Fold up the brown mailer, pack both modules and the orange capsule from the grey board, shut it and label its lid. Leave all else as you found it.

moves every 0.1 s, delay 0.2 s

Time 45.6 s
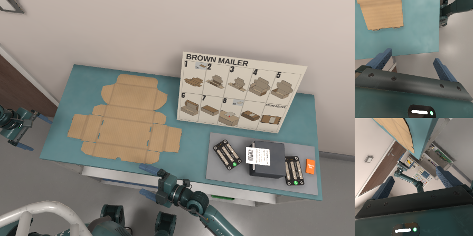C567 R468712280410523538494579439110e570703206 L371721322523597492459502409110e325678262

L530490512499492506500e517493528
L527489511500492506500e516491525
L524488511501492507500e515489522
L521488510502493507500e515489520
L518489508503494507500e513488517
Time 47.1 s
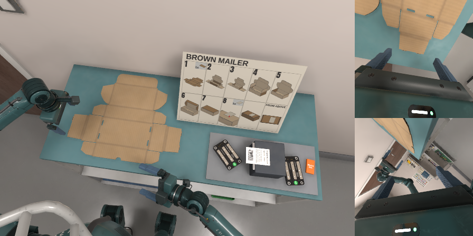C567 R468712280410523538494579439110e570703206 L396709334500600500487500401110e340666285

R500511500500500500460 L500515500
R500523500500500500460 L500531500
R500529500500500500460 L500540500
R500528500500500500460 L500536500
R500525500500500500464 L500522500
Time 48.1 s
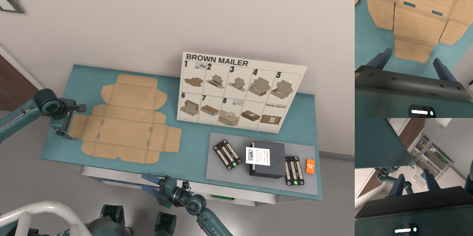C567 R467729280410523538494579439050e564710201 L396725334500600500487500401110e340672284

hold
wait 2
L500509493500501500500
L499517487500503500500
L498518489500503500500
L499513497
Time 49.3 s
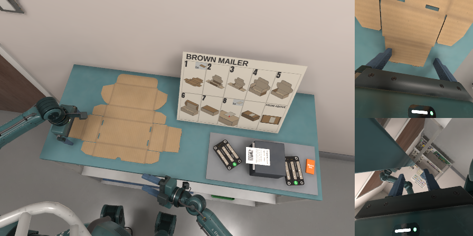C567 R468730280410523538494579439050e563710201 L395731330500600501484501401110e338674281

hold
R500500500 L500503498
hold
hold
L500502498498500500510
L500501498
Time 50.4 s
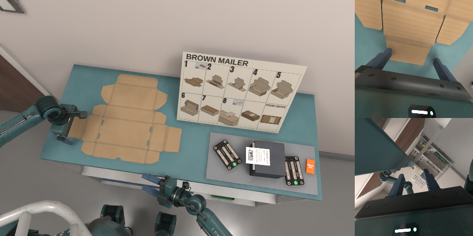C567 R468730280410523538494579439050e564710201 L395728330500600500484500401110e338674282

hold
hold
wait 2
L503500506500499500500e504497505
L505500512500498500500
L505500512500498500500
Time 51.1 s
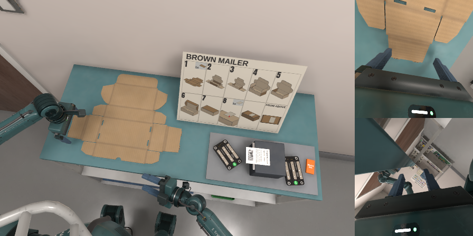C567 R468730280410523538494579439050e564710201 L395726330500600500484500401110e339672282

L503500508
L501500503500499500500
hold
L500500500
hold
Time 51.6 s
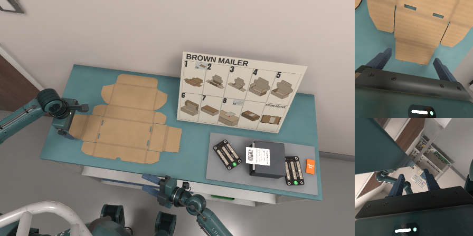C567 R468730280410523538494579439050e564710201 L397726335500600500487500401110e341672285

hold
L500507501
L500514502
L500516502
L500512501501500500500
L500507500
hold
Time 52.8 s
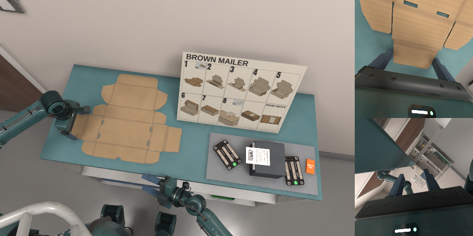C567 R468730280410523538494579439050e564710201 L397731335500600499487499401101e342674285

hold
L500503501502500499510
L500502501
L500497500
L500492499
R500500500 L500487499501500500500
L499487498
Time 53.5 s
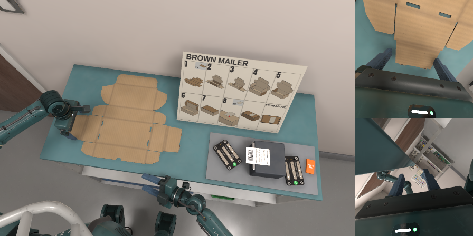C567 R468730280410523538494579439050e564710201 L397730335500600500487500401110e341674285

L499492498
hold
hold
hold
hold
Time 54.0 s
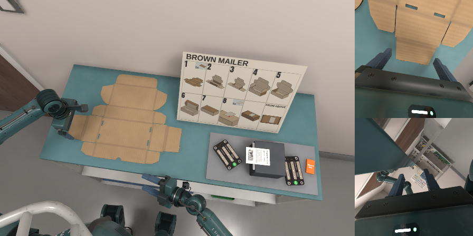C567 R468730280410523538494579439050e564710201 L397726335500600500487500401110e341673284

L500507499
L500513498
L500515499
L500512500500499500500
L500507500
hold
L500502500500500500490
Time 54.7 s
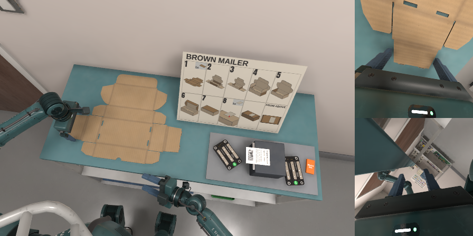C567 R468730280410523538494579439050e564710201 L397731334500600500488500401110e341675284

hold
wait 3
L500501500501500500495
hold
hold
L502500485
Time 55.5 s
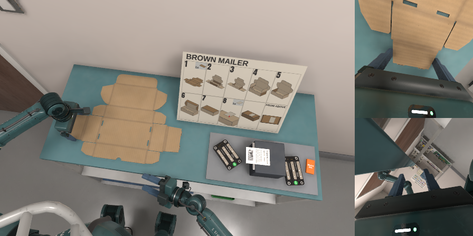C567 R468730280410523538494579439050e564710201 L397731334500600500488500401105e341675284

L504499468500499500500e487496489
L505499458500499500500
L505499460500499500500
L504501465
L503501470500499500500
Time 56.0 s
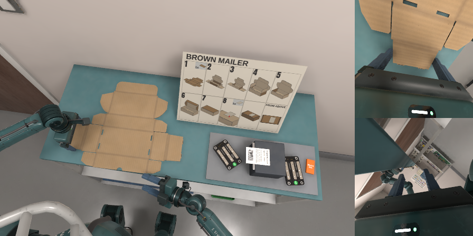C567 R468730280410523538494579439050e564710201 L399731319500600501490500401105e336674279

L503500478
L502501485
L501501493
hold
hold
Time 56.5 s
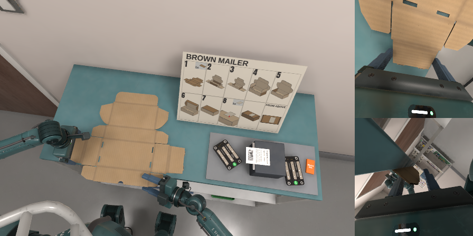C567 R468730280410523538494579439050e564710201 L400731309500600500491500400105e333674276

L500500500500500500500
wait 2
R500497502500500500460 L500500501
R501494505500500500460
R501493506500500500460
R501493506500501500460 L500500500500500500514
R501493506
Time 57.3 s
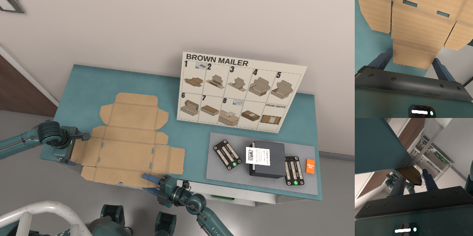C567 R468728282410523538494579439031e564710202 L400731309500600500491500400105e333674276

R501494506 L499498500500501497500
R500497504 L490485503497500485500
R500497501499499500500 L481470507492499473460
R500486502499497500500 L483464515485497471460
R501472507499494500500 L492467521478496474460
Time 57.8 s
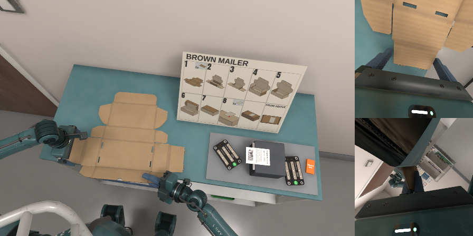C567 R468725284411522539494579440003e565710204 L398727310513599497491498400110e326671267

R502464511499493500500 L501469527473495477466
R501462510499492500500 L502471527470493480500
R500461509499493500500 L502480521470488486500
R500462510500493501500 L501491515471481492500e514504516
R500463510500493501500 L499498511472477497500
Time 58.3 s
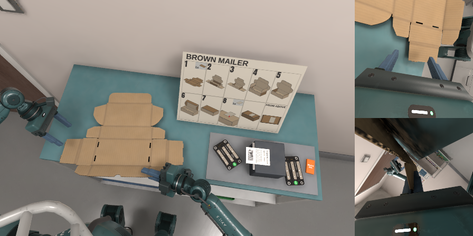C567 R469710288407523529501579439003e568706216 L395711321554575463494459409068e333673276

R500464510500493501500 L499499510473476498500
R501464511500493500500 L501500509473477495500
R501467510500493500500 L503500507473478491500
R500479506 L505499505474479486500
R499492502 L507498504476480483500
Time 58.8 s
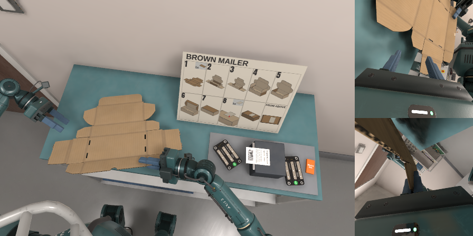C567 R469691293404524516509579439003e567704231 L395710327577548458519420443066e335677277

L507498504479482482500
R500500500501500501500 L505499504482485484500
L503499503486489489500
L502499501491493493500
L501499500496496497500
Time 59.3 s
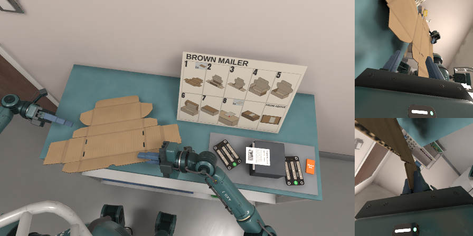C567 R469687294404523514510579439003e566704233 L398709329596510475505402482066e332684271

hold
L500500500
hold
hold
L515501496500500500480
L530501492
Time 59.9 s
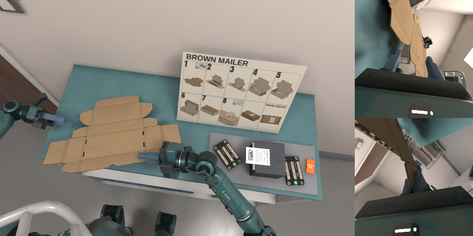C567 R469687294404523514510579440003e566704233 L398709329598505479502401488066e332685270

L538502490
L537501491
L537502491
L535501491500500500460
L522496493500500500460
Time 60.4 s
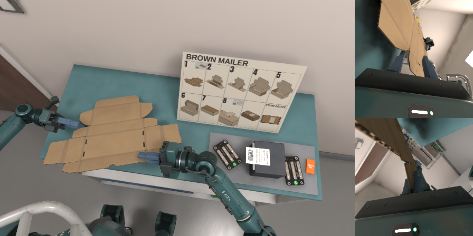C567 R469687294404523514510579440003e566704233 L416709325598505479502401488046e333687270

L508491497500500500463
L501488498
L501489498
L501493498
R499499502498501500500 L500498500503501501500
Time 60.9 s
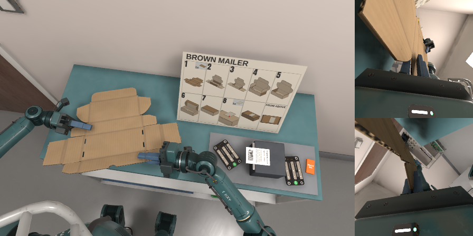C567 R469688294404523513511579440003e566704233 L422706323598504479502401488009e333687270

R497501505489504500500 L501501505512503502500
R496504508479506499500 L502502510521505503500
R496508510474507499500 L504503513527507503500
R495512510474508499500 L504505513530507503500
R495516509475508499500 L504506513532507501500
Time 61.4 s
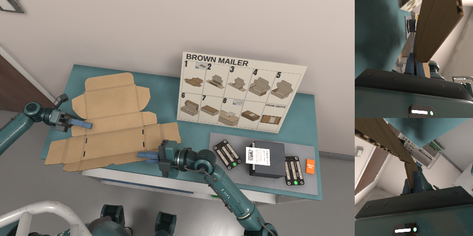C567 R468689296405529513510566425003e566702237 L422705326596511476504405470003e336686274

R495520509476507500500 L504508512533506500500
R496523509476507501500 L504510511534506499500
R496525509477508502500 L503512511534506498500
R495526509478508502500 L503514510534506497500e504504502
R496528509478508504500 L503516509534506496500e502505499
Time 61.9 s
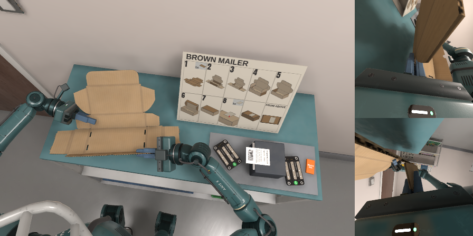C567 R465699300408537510501528404003e564702242 L424710332592530476501435424003e340687279

R496531509478508504500 L503517508535506495500
R497533509481508504500 L502519507533506494500
R497531506491507503500 L501519507525506494500
R497527503502506502500 L501517507515505495500
R499519501506505501500 L501513505508504497500
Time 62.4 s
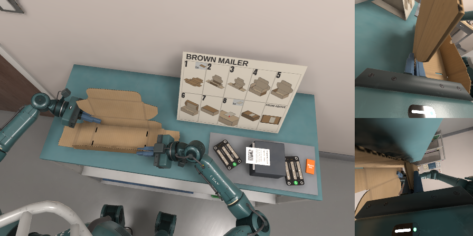C567 R463716305408539509488493401003e560707242 L425720337591539486488491401003e342691278

R500512500505503501500 L500508503504503497500
R501505501503502501500
R501501501 L498501500501501498500
hold
hold
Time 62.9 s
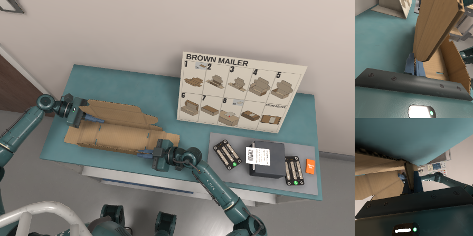C567 R462722305409538515484500401003e560709239 L426724338591538485484500401003e344693279

hold
R494496505500501484517
R488492511500501467533
R483487520506504462500 L500501499499501501500
R481486524511505467522 L502502498500501504500
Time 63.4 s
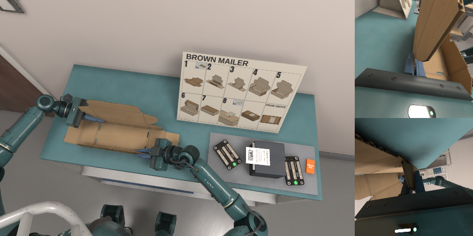C567 R460721307419557514485503401018e559703249 L425724339592537486484501401003e344694279

R481489526514506471500
R481493528513506474500
R484502526508505480500
R488508521503504487500
R495513514 L502502496499502502500
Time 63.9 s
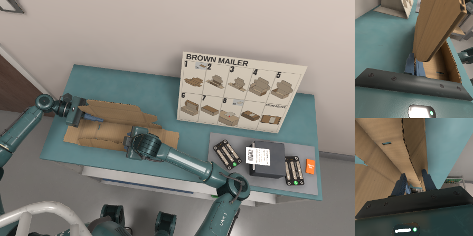C567 R450718318457584533484529406040e541692274 L425724339591539487486502401003e344693279

R497512509501500498500
R499511507
R500508505501500500500
R503501500502500503500
R507492493502499506500
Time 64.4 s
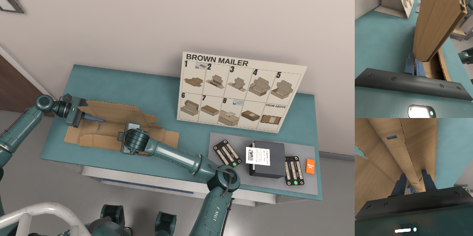C567 R449720321463587533485530406041e537691276 L425724339591539488486502401003e344693279

R511485482499498509500
R514483471495497512480 L500501497
R519487459492497514500
R523491453492495513463
R522494463502484506500
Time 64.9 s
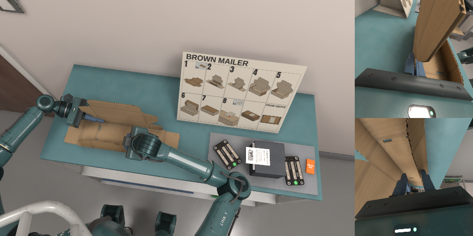C567 R454714310448581527483521404027e549693268 L426724339591540486485500401003e344693279

R516496479515473499500
R513498489523467496500
R513498491524466495500
R514498491524466494500
R513498491524466494500
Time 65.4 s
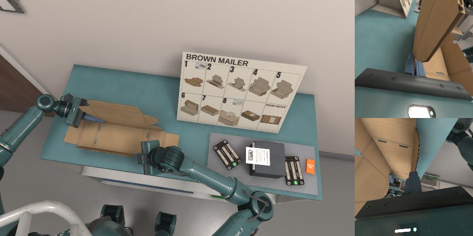C567 R464712299437575519530546416000e563691255 L426724338591539485484500401003e344693279

R513498491524466495500
R513499491523467495500
R512499492521470495500
R510499493519474496500
R507499495514481497500
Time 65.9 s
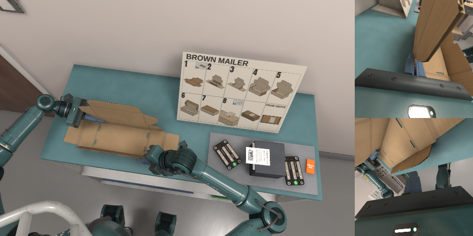C567 R471711294434574513568566469000e569687248 L426724338591539485484500401003e344693279

R505500497509488498500
R502500499
hold
hold
hold
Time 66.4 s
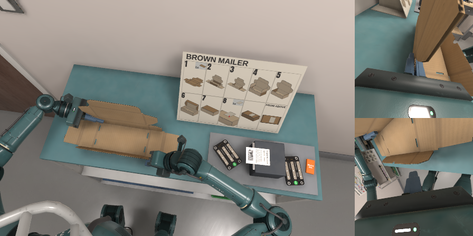C567 R472711293434574511573567487000e570687246 L426724338591539485484500401003e344693279

hold
R503514499
R507529498500499500500
R509537498
R508533501
R508522515
R507509530
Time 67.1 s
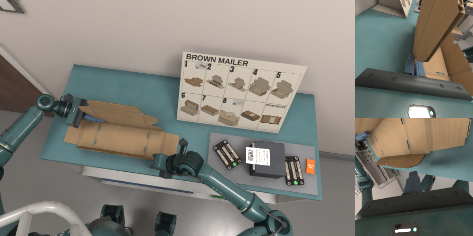C567 R475722293434574511573567488000e571690241 L426724338591539485484500401003e344693279

R501502541
R493500543
R480500537
R469500528
R463500515
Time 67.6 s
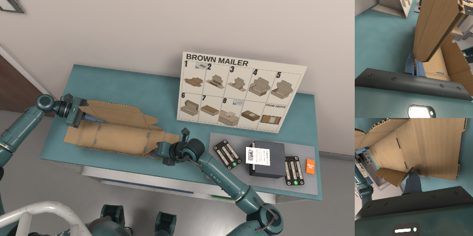C567 R475726309434574510573567488000e563694252 L426724338591539486484500401003e344693279

R464500503
R470500493
R479499488
R494494498502502499500
R507485511505504499500
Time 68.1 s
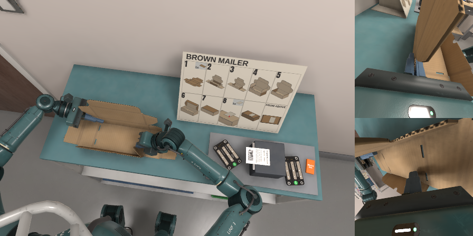C567 R458726313434574511573567488000e553697262 L426724338591539485484500401003e344693279

R518468519508507500500
R526455521511510500500
R537467523509508501500
R546487525506505502500
R551501527504504503500
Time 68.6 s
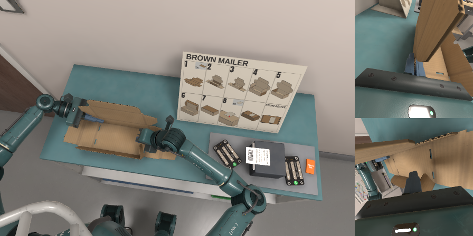C567 R465712319436572527572568488000e560690260 L426724338591539485484500401003e344693279

R550504527504504503500
R544512527505504503500
R533522527505505503500
R506528525504504502500
R482528518503502501500
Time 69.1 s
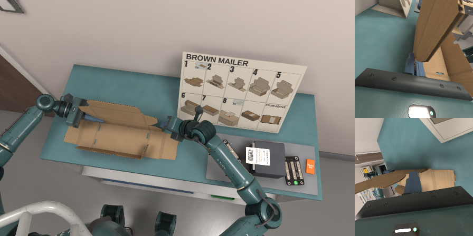C567 R489714334435566538568573489000e566691251 L426724338591539485484500401003e344693279

R476519494
R483507470
R483501459500501500500
R476500462
R466500472499500498500
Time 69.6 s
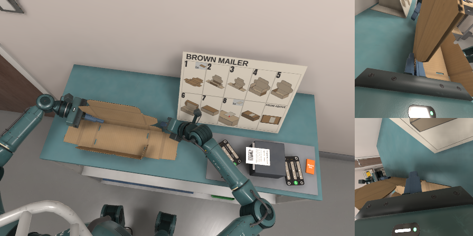C567 R483723331435564542566574490000e565695248 L426724338591540485484500401003e344693279

R459501484499499496500
R458500499499499495500
R464500511499500495500
R475499519499500496500
R486499519499500496500
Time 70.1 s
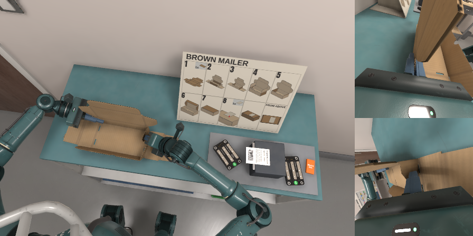C567 R463723323440568541571570489000e556699257 L426724338591540485483500401003e344693279

R496494505497498498500
R502486487497497500514
R508470478501500500509
R510460479506505497540
R509469481511508488537
